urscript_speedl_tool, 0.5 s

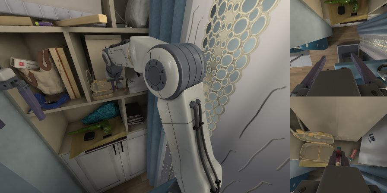R -177 272 555, -21 82 54, 93 0 38, 13. L -350 206 213, 0 100 0, 93 0 37, 80. Camera 324, 0 52 86, 100 0 0

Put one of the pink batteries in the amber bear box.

speedl(in_tool([0.006, -0.095, -0.005, 0.00, 0.00, 0.00]), a=5) # right
rq_move(225) # right
speedl(in_tool([0.000, 0.000, 0.000, 0.00, 0.00, 0.00]), a=5) # left
rq_move(0) # left
